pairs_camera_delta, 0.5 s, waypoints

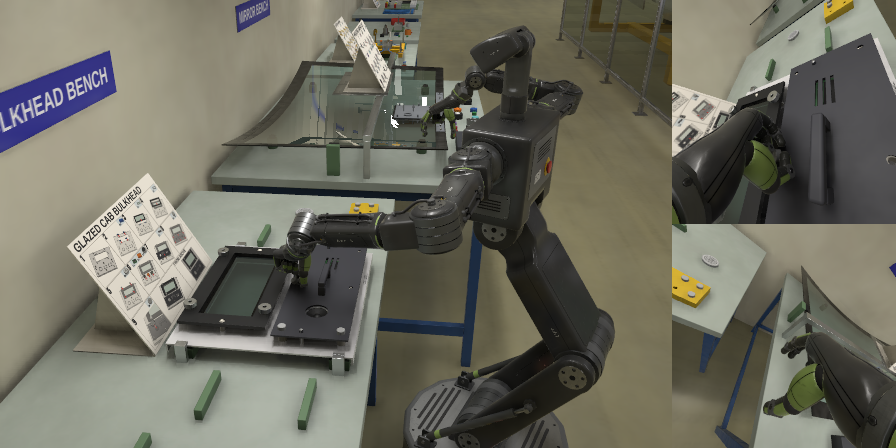R 351 -309 2131, 1 90 43, -93 -15 33, 81, tips 15 -1 125, 24 94 126, 7 95 125, -10 40 66, -21 40 59. L -90 141 1507, 0 89 46, 37 42 -82, 2, tips 17 -33 105, 19 -56 106, 6 -44 66, -10 -42 59, -22 -41 54. Base. Camera 846, -1 -90 -43

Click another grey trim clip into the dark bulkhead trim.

R: position x=+0 y=+0 z=+1 rotation rx=-0.1 ry=+0.0 rz=+0.0 thumb thumb_x=+0 thumb_y=-1 thumb_z=+0 middle middle_x=+0 middle_y=+0 middle_z=+0 ring ring_x=+0 ring_y=+0 ring_z=+0 little little_x=+0 little_y=+0 little_z=+0 | L: position x=+0 y=-2 z=-2 rotation rx=+0.2 ry=+0.2 rz=-0.1 grip=-1 thumb thumb_x=+0 thumb_y=-5 thumb_z=-1 index index_x=+0 index_y=+4 index_z=+0 middle middle_x=+0 middle_y=+0 middle_z=+5 ring ring_x=+0 ring_y=+2 ring_z=+4 little little_x=+1 little_y=+2 little_z=+4 | base forward=+0 left=+0 turn_left=+0.0
